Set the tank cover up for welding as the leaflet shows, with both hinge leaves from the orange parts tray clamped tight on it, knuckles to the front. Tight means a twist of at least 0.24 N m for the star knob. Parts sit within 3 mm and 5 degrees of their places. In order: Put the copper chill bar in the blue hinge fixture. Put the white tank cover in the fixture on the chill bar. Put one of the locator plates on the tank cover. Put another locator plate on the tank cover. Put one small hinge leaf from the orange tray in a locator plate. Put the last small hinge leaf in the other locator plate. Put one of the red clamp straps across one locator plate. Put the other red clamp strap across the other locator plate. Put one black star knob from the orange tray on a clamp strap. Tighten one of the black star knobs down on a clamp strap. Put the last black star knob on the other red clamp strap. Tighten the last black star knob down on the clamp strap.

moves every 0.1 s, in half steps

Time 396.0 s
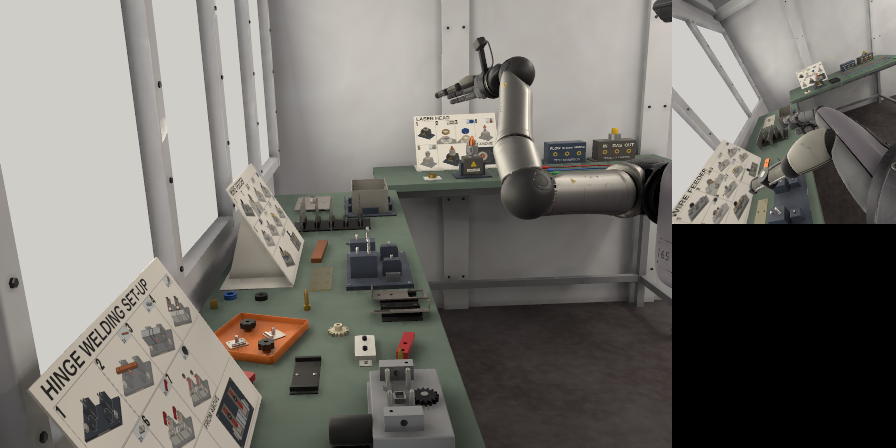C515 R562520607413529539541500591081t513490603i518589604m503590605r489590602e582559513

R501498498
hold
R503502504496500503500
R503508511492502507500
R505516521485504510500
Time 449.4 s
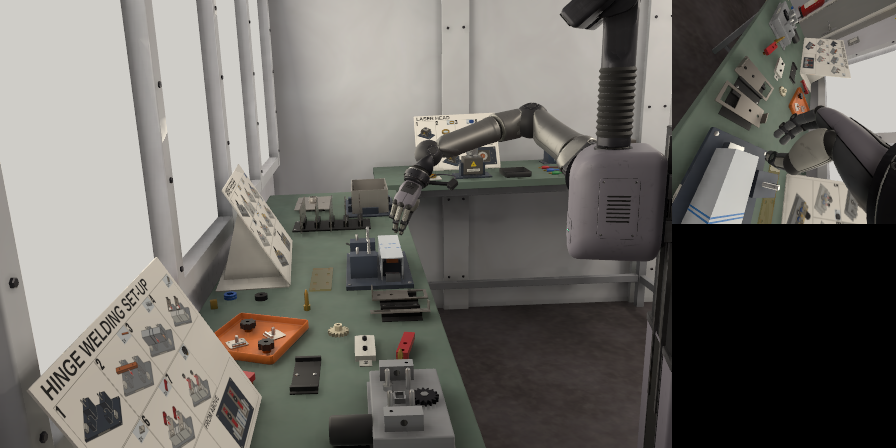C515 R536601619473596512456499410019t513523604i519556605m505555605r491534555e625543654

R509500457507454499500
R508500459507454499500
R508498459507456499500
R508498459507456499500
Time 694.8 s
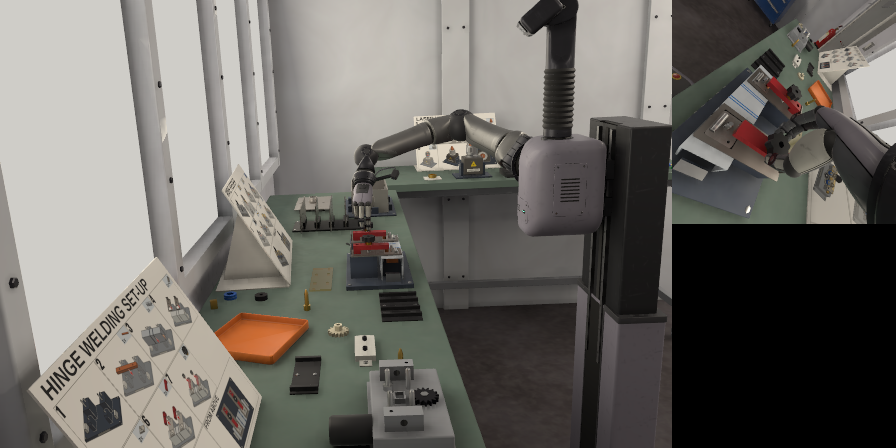C515 R517610663500600501469501405024t512521604i519558606m504557605r492534551e591548700

R502498496499622502500
R502498496499606502500r500501498
R502498496499594502500e526442489
R502498496499584502500
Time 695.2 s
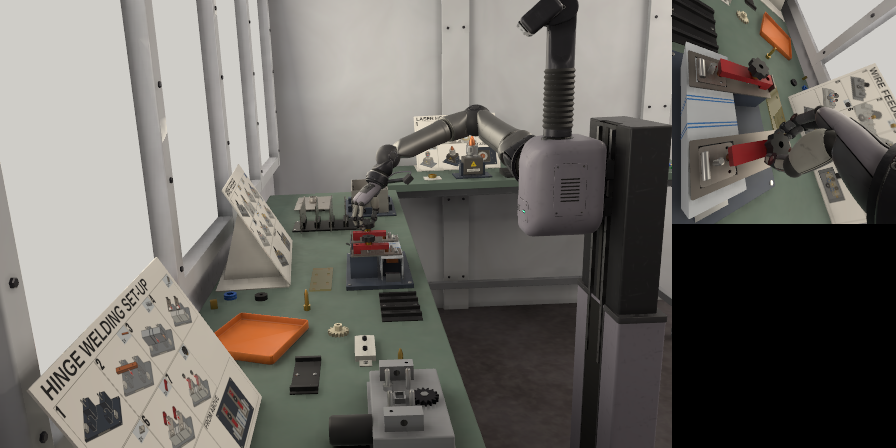C515 R517610663500600501420501439025t512520604i519558606m504557605r492535549e601544703

R502498496499580502500r500501498
R504498497499576502500
R504498497500574500500
R504498497500572500500
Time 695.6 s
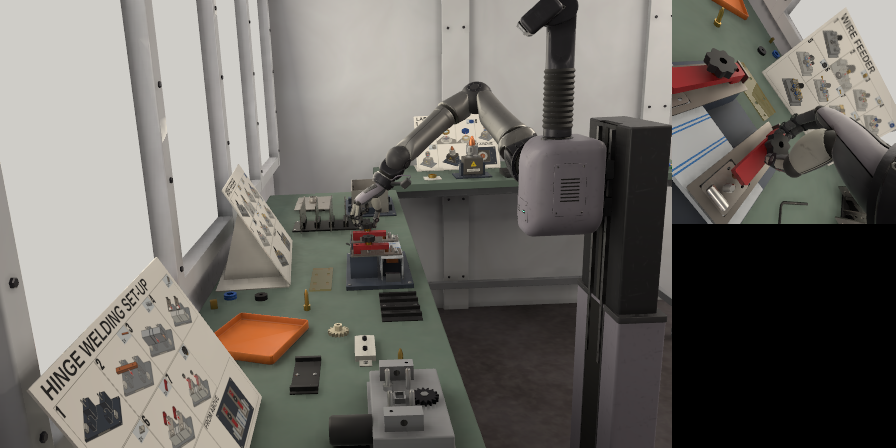C515 R517610663500600500401500483025t512520604i519558606m504557605r492536547e599527694

R502498496500584500500
R502498496500606500500
R502498496502626501500
R502498496502636501500
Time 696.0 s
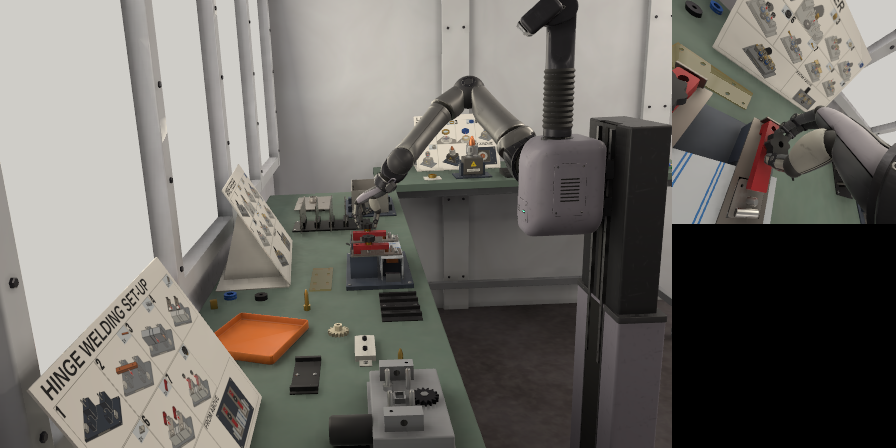C515 R517610663500600499411501546025t512520604i519558606m504557605r492536547e591523687

R502498496502638501500
R501498498502638501500
R501498498501638498500e421512423
R502498496501638498500
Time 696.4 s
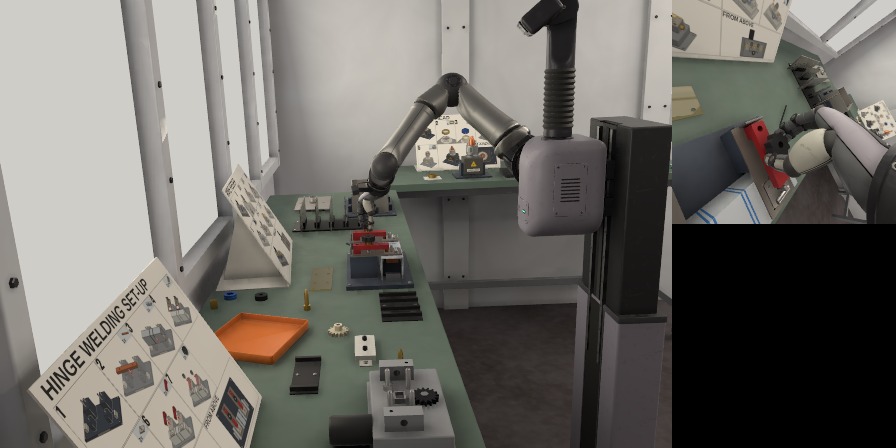C515 R517610664499600500465500594024t512520604i519557606m504557605r492536547e576522672

R502498496501612498500e444528456
R502498496501568498500
R502498496
hold
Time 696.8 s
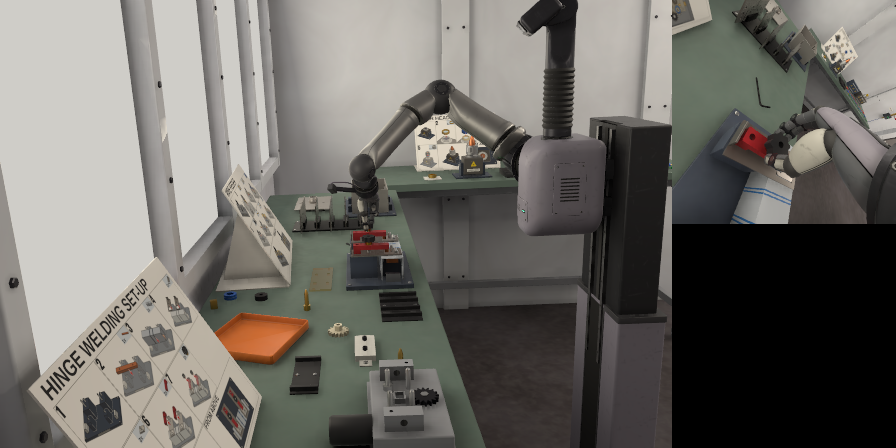C515 R517610663500600500525500597024t512520604i519557606m504557605r492536547e569525667

hold
hold
R502498496500498500500t503519495i499488497m500491497
R502498496500494500500t500499500i500499500m500499500
R502498496500480500500t500498500i500501500m500501500
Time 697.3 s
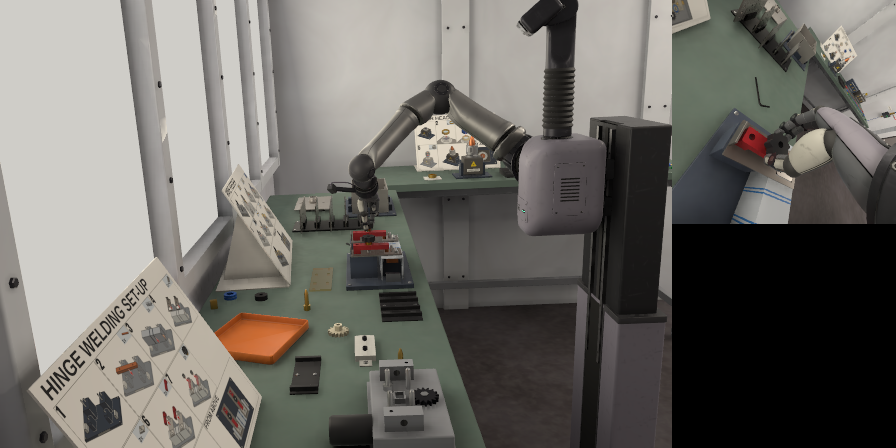C515 R517610663500600500525500597025t512520604i519558606m504557605r492536547e569525667

R502498496500460500500t500498500i500503500m500502500
R499498497500428500500t500497500i499503500m500503500e535482528
R499498497500400500500t500493500i500507500m500508500r500499502
R501498498500382500500t500495500i500506499m501509499r500499504e564484562
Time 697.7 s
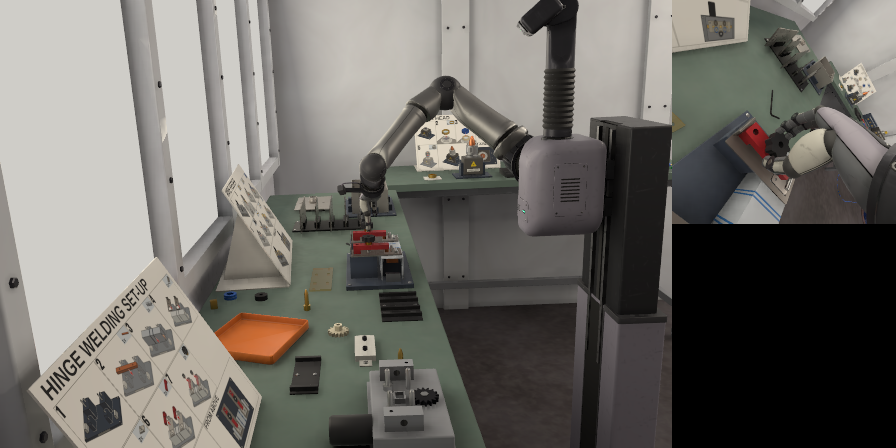C515 R517610663500600500487500599035t512515604i519563606m504562606r492536547e574523671

R504498497500376500500i501504499m501505500r500498505
R505498496499374502500i501500499m501500500r500499505
R503498495499374502500t500501500r500499504e582516583
R503498495500372500500r500500503
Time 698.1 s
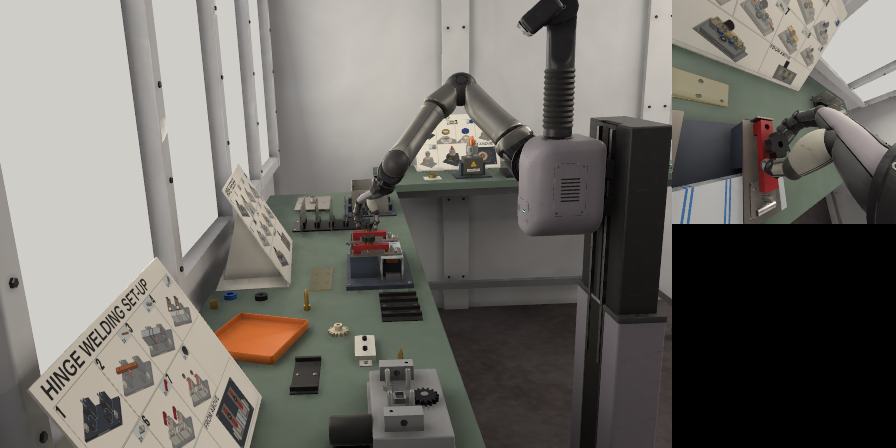C515 R517610663500600500422500562041t512512604i520566605m505566605r492534553e587522683

R502500496500376500500r500500502
R502500496502394501500
R501498498499414502500e527492505
R499498497499430502500
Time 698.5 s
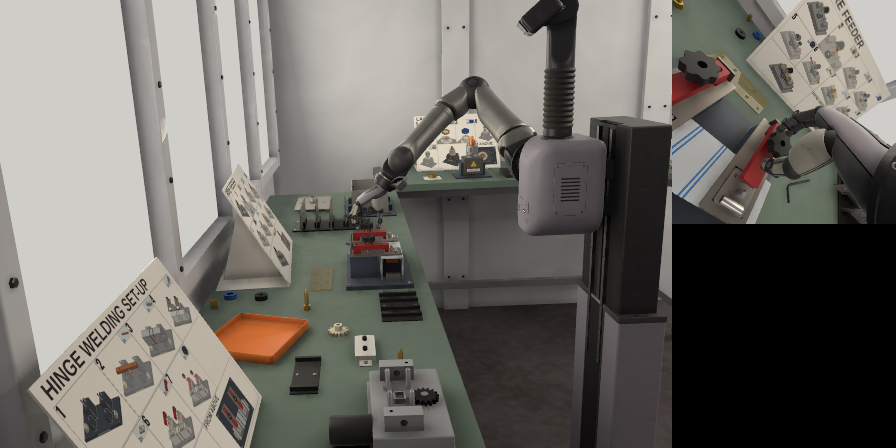C515 R518610663501600500400501506040t512513604i520566605m505566605r492534555e597524691

R496496498501436503500e519532528
R496498498501432503500
R500498500500424500500
R502498501500416500500
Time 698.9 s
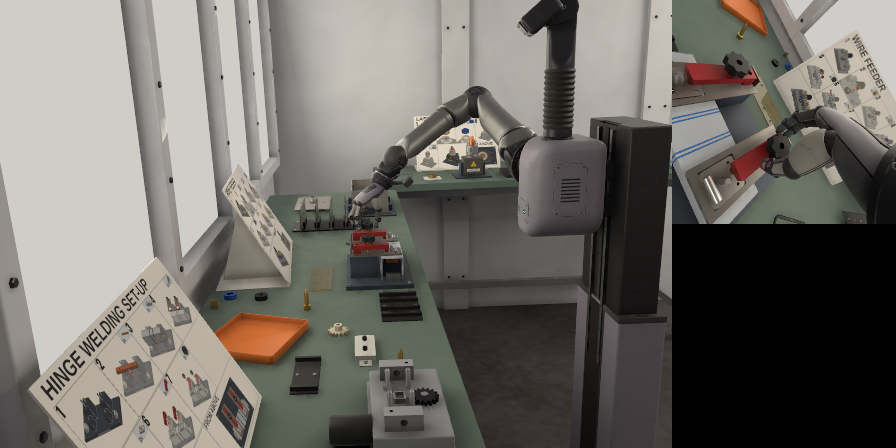C515 R517610663500600500408500461040t512513604i520565605m505566605r492534555e600535699

R503498499500406500500
R501498498499394502500
R501498498499384502500
R501498498499376502500
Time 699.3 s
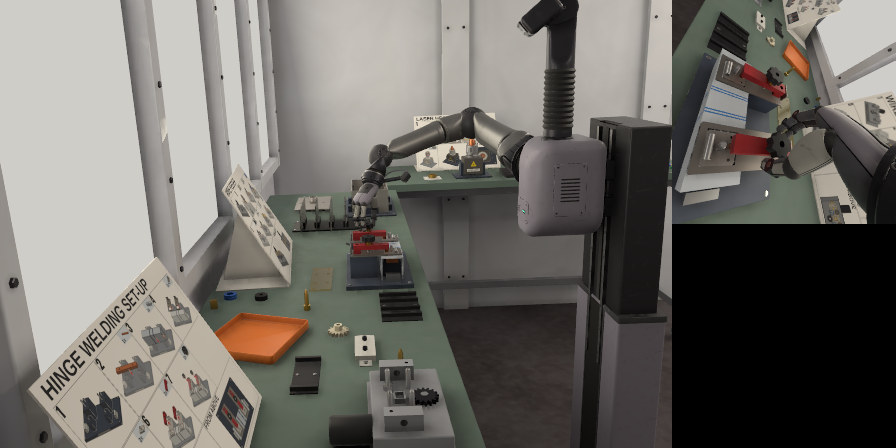C515 R517610664501600501447501415040t512513604i520565605m505566605r492534555e596547702

R500498496499374502500
R498498495497372501500t500502500i500499500m500498500
R498498495497372501500t500505500i500495500m500495500
R500498496497372501500m500495500
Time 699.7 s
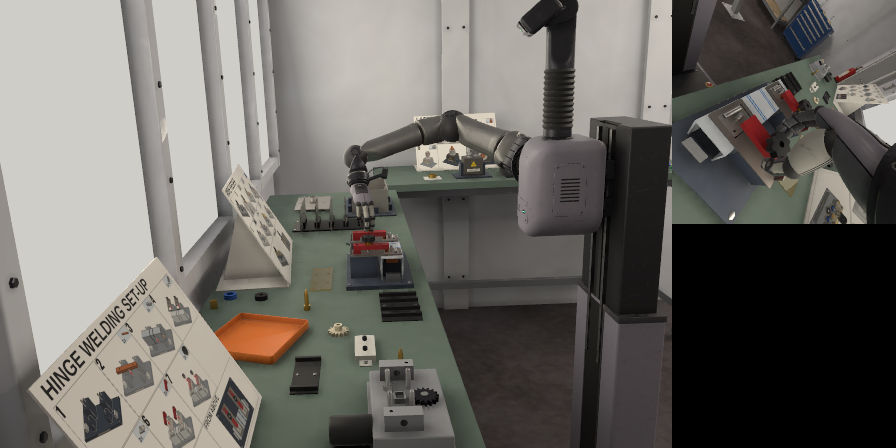C515 R517610664500600500520500402037t512515604i520564605m505564605r492534555e580548694

R502498496500404500500t500505500i500496500m500495500
R502498496500448500500t500504500i500496500m500495500
R504498497500484500500t500501500i500496500m500495500
R504498500500502500500t500499500i500496500m500501500
